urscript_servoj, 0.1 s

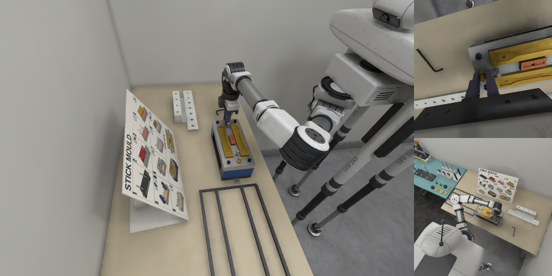R joints -47 104 79 128 72 90 98, 585 -122 974, 0 0 -100, 1 100 0, 14. Torso joints 613. Base. Camera 813 497 1564, -16 -65 -74, -98 18 5
servoj([-0.8186, 1.8222, 1.3782, 2.2306, 1.2571, 1.5667, 1.7175])
rq_move(222)
set_torso([0.613])
set_base([0.000, 0.000, 0.0000])

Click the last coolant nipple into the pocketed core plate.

servoj([-0.8175, 1.8164, 1.3892, 2.2341, 1.2688, 1.5608, 1.7163])
rq_move(254)
